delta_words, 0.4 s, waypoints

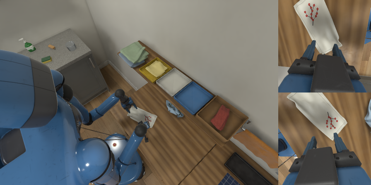R -52 1059 366, 6 88 47, 88 -27 39, 60. L -149 1061 509, 31 94 -14, -89 24 -40, 59. Base. Camera 1138, -7 84 54, 100 9 0

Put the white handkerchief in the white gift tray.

R left 2 away 3 cw 2 tipleft 1 L right 5 up 1 away 4 tipnear 1 cw 2 tipleft 1 B500499500
